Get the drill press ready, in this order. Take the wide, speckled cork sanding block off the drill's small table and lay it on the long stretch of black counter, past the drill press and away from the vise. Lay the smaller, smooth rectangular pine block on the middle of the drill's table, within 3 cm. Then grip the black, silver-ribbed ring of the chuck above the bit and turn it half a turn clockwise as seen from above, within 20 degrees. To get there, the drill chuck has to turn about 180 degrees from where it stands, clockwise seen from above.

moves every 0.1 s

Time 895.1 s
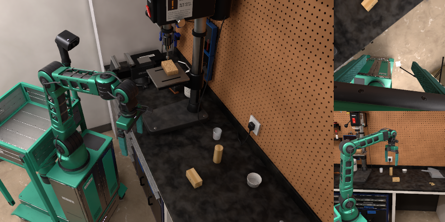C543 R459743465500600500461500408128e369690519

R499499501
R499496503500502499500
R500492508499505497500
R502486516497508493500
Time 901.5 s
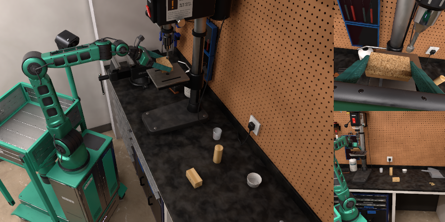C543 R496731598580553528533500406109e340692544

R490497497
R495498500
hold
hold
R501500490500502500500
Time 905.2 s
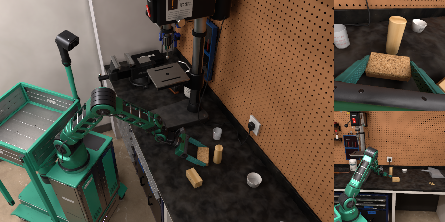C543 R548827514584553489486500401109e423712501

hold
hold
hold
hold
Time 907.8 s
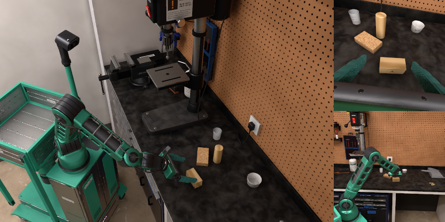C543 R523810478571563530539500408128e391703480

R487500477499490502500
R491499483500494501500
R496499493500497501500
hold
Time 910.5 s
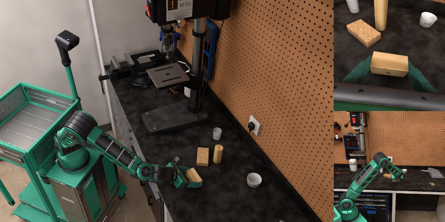C543 R533827479568564535546500411089e404715468

R499497500
R499490500
R499481500
R498472500
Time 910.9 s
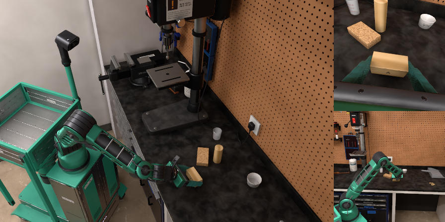C543 R533823479568564535546500411089e403714469

R499467500
R499470500
R499478500
R498488500
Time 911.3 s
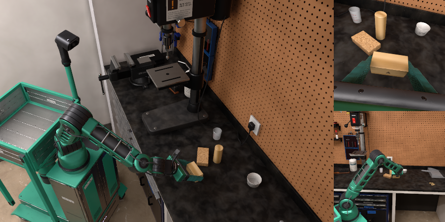C543 R533813479568564535546500411089e399710473

hold
hold
hold
hold
R496490506500499499500
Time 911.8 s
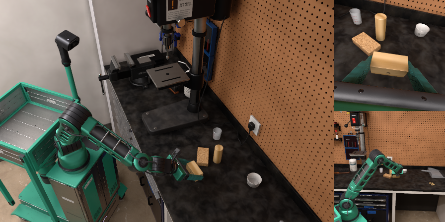C543 R532812479568564535546500411089e399709474

R493479513500497499500
R488466521500496500500
R485459527500494500500
R482452532500493500500
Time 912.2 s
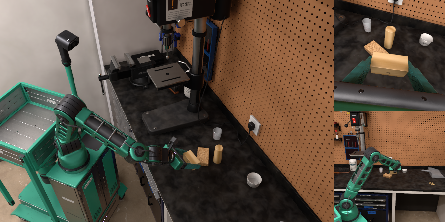C543 R528800487567564539551500414089e393704480

R483452531500493500500
R483450531500493500500
R483450532500493500500
R482451532501493500500
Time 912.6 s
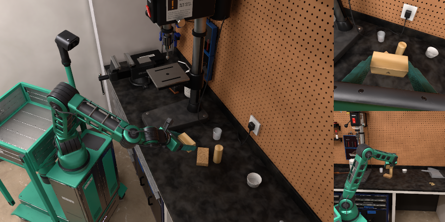C543 R521778501562564545559499420089e385697491

R482450532501493500500
R482451530501493500500
R482451532500493500500
R482452533500493499500
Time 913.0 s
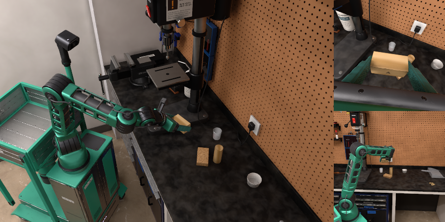C543 R515761512558565550566500424089e378693501

R482454536501494499500
R481457540501495500500
R481462543501495500500
R482466548500496500500
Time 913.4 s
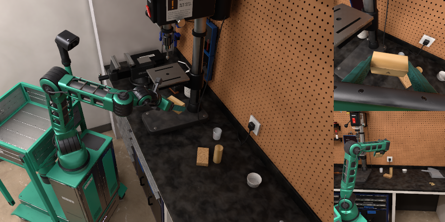C543 R508744529554564554571500430089e374691510

R482472549500497500500
R482478553
R483483553501499499500
R483485556501499499500
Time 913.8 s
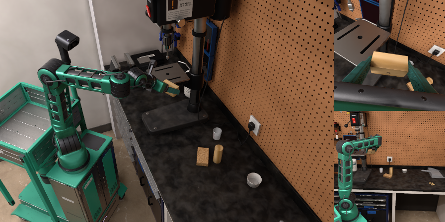C543 R501734553553564556573500432089e368689523

R484487555
R486489558
R491493556
R497498555
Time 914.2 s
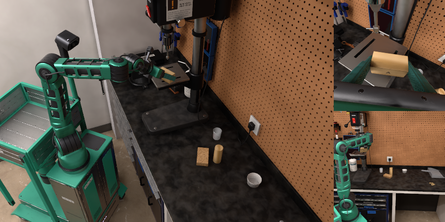C543 R497731576552564556573500432089e362689534

R503503552
R505506539
R503509527
R500511513
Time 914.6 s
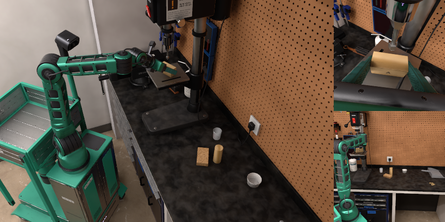C543 R499734591552564556573500432089e363689533

R500512504500500499539
R499508500
R498502500500500500500
hold
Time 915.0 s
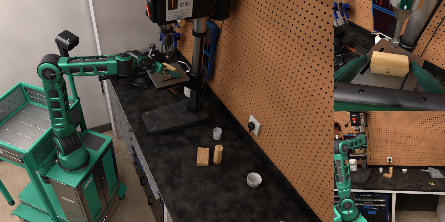C543 R499737592552564556573500432128e363689533

hold
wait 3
R494492494501500499500
R489485487502499498500e505500498
R482476478504497496500
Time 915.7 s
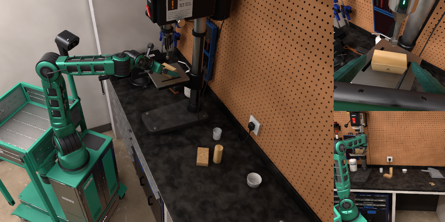C543 R497734589553562558574500433128e361689536

R480469472506495495462
R480460472508493493500
R487458480510491492500
R493455487512489491500
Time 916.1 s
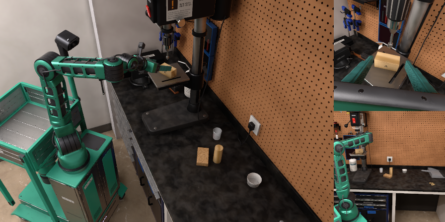C543 R491718579552549569580499440090e359690538

R499458494513487492500
R502457498514487492500
R503459502514487492500
R504463508514486493500
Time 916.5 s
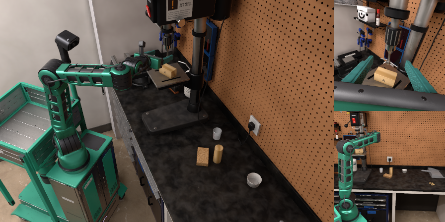C543 R492702579543530585589499455090e369689522

R506469514513485495500
R509474524512484496500
R509480532511483496500
R509486533509484497500
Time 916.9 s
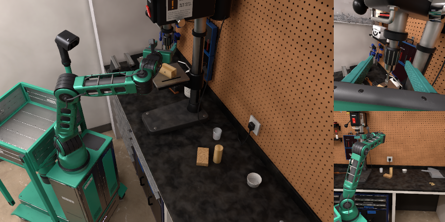C543 R496692589523514596597500477090e388695504

R508489531508485498500
R503492525505488499500
R501497516502492500500
R496497508
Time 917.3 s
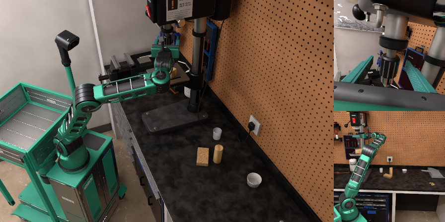C543 R498690598508509599600500492090e407704498

R498499503
hold
hold
hold
hold
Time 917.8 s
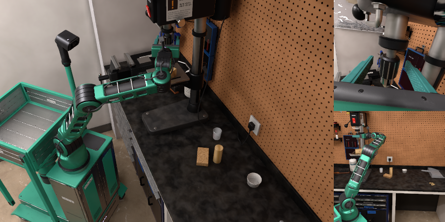C543 R498690598508509599600500492090e408704498

R497499500
hold
R497499500
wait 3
R498499500500500500460
R498499500500500500460
R498499500500500500460
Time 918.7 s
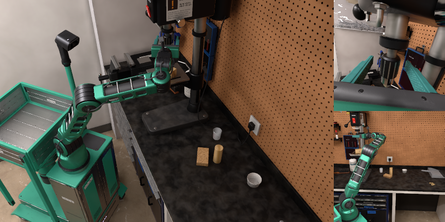C543 R498690598508509599600500492090e408704498

hold
hold
R498499500500500500460
R498499500500500500460
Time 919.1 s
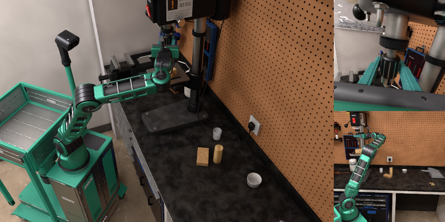C543 R498690598508509599600500492050e408704498

R498499500500500499460
R498499501500500499460
R497499501500500500490
R498499501500500500490
R498499501500499500490e517509498
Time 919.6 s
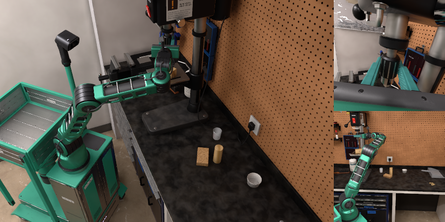C543 R498690598508509599600500492042e407704498

Re517508504
Re515506507
Re514506508
Re514505510
Re515504515
R498499501500501500500e512502520
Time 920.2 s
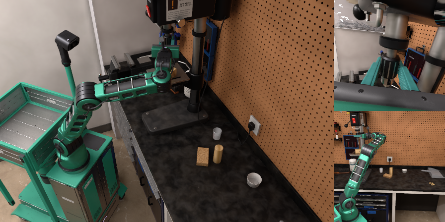C543 R498690598507509599600500493042e408703500

R499498501500506500500e497493525
R501498501500512500500
R502499501500516500500
R503499500499517500500
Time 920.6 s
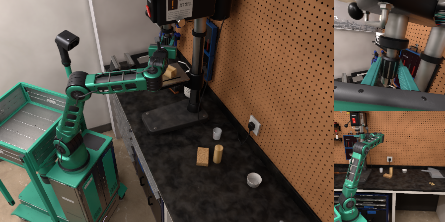C543 R499690597521508597598500479042e395696511

R503499500499519500500
R503499499499519500500
R503499499499519500500
R503499499499519501500
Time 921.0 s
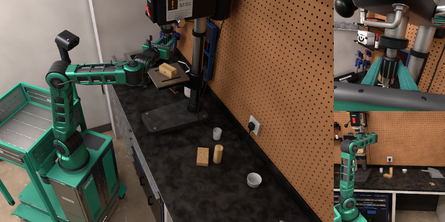C543 R501690597543507590590500456042e374690522

R503499498499520501500
R503499498499519501500
R502499498499518501500
R502499497499519501500
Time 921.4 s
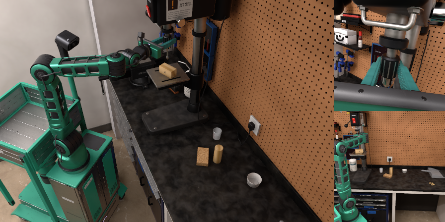C543 R503690595566508574575500433042e355689533

R502499497499519501500
R502499497499519501500
R501499497499518501500
R501499496499518501500
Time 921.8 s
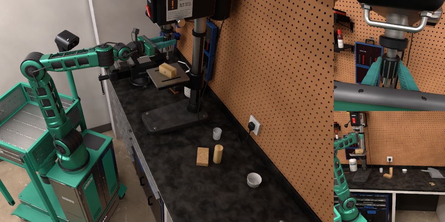C543 R504690594584508553553500415042e341691540

R501499496499519501500
R501499496500519501500
R501499496500519501500
R500499495500519500500
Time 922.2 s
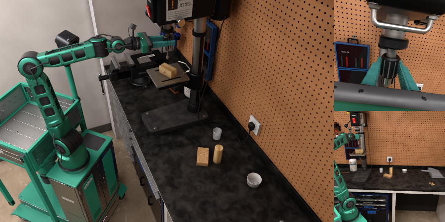C543 R505690591597508525525500403042e335693547

R500499495500518500500
R499499495500518500500e523499515
R499499496500516500500e521502523
R499499497500513500528
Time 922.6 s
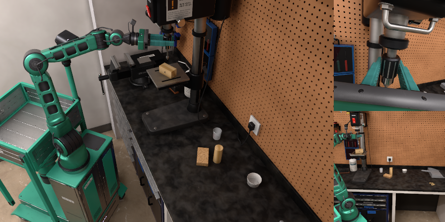C543 R505690589600509499499500400042e337695555

R499499498500507500500
hold
hold
hold
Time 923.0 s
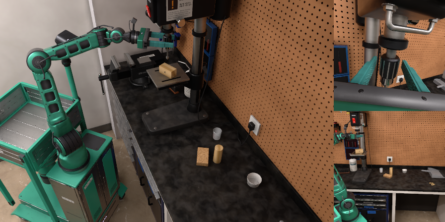C543 R506690588599509492492500400070e338696559

R498499503500494500500
R498499504500489500500
R498500504500484500500
R498500507499482500500
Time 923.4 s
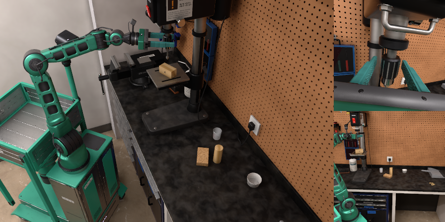C543 R505690590599509506506500400070e336694552

R498500505499481500500
R498500506500480500500
R497500506500480500500
R497499505500480500500
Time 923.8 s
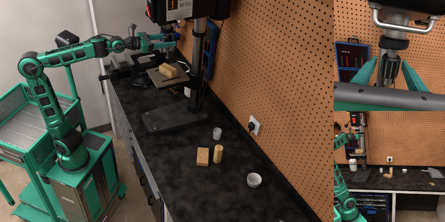C543 R505690592594509532532500405070e336693544

R496499506500480500500
R496499506500480500500
R496499506500480500500
R496498505500480500500
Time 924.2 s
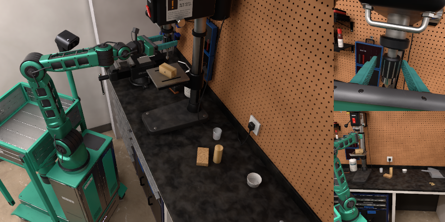C543 R504690594583509556556500417070e343691538

R496499504500480500500
R495499504500480500500
R495499504500480500500
R495499504500480500500
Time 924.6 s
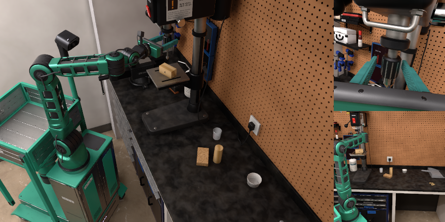C543 R502690596564509576576500435070e358689530

R495499503500480500500
R494499504500479499500
R494499503500479499500
R494500503500480500500
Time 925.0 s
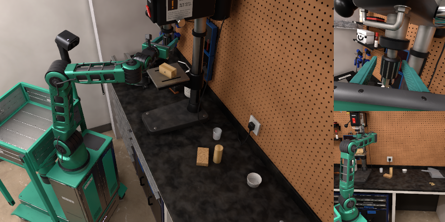C543 R500690597541509591591500458070e378691521

R494500502501480500500
R494500502501480500500e573527462
R494499501500482500500e569530462
R495498499500486500500e559530467
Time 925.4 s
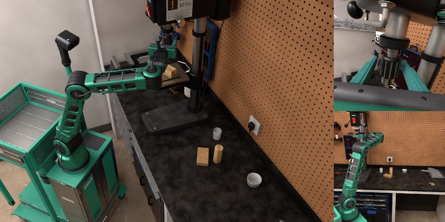C543 R498690598516509598599500484070e399698509

R496498500
R497498500501497499500
hold
R499500500500500500460
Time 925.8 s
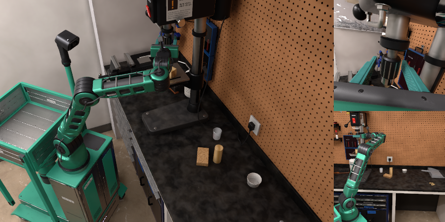C543 R498690598509509599600500491070e406701506

R498499500500500500460
R498499501500500500460
R499499501500500500460
R498499501500500500490
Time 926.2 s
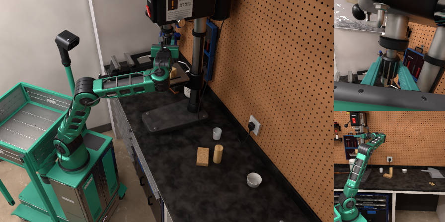C543 R498690598509509599600500491043e406701505

R498499501500500500490
R498499501500500500490
Re516511487
Re516512480
Re516513476
Re516514476
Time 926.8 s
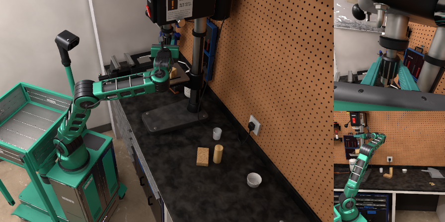C543 R498690598509509599600500491043e406702501

Re516515476
Re517516476
Re517516475
Re517517475
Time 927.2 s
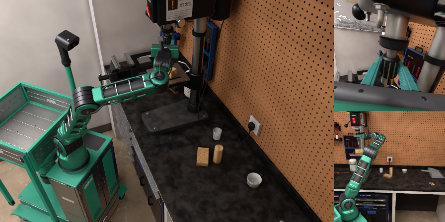C543 R498690598509509599600500491043e407704494

Re518518475
Re518519475
Re519520476
Re519521477
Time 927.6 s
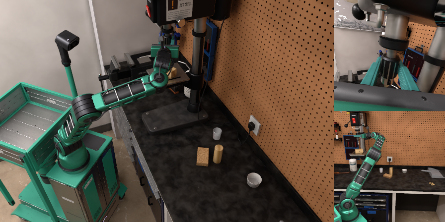C543 R498690598509510599600500491043e408708486

Re519521477
Re520522478
Re520523479
Re521523480
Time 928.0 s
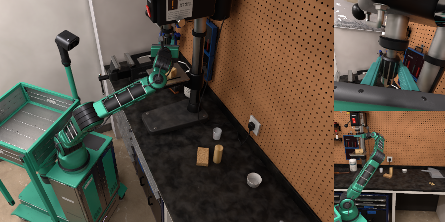C543 R498690598509510599600500491043e410713478

Re521524481
Re521524483
Re522524484
Re522524486
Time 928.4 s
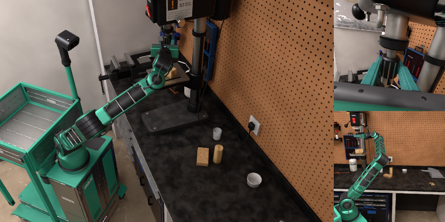C543 R498690598509510599600500491043e414719472

Re522525487
Re523525489
Re523525490
Re523525492
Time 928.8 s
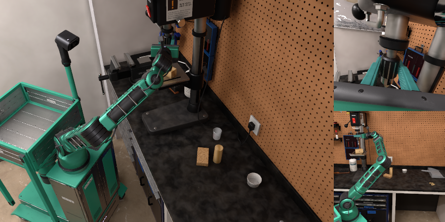C543 R498690598509510599600500491043e419725468

Re524525493
Re524525494
Re524525496
Re524524498
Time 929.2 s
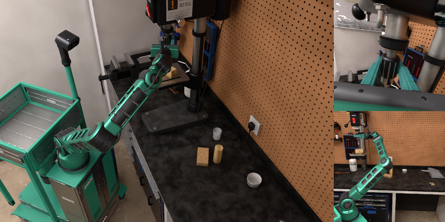C543 R498690598510510599600500490043e425731466

Re522523499
R499499501501504500500
R501499501501510500500
R502499501501515500500
